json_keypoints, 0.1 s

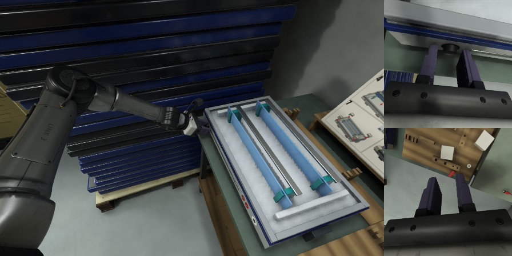R 303 -321 383, 39 0 -92, -1 -100 0, 25. L 635 383 35, 70 -41 -58, -50 -87 0, 33. Base. Head 44 48. Camera 217 54 624, 48 46 -74, 69 -72 0
{"right": {"points": [256.4, -320.2, 493.5, 303.4, -298.0, 383.0, 303.1, -343.3, 383.0]}, "left": {"points": [550.8, 432.3, 104.6, 622.0, 360.3, 34.9, 648.4, 405.9, 34.7]}, "base": [0.0, 0.0, 0.000], "head": [0.761, 0.840]}

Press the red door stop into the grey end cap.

{"right": {"points": [256.4, -320.2, 493.4, 303.4, -298.0, 382.9, 303.1, -343.4, 383.0]}, "left": {"points": [550.8, 432.4, 104.5, 622.0, 360.5, 34.9, 648.4, 406.0, 34.7]}, "head": [0.759, 0.840]}
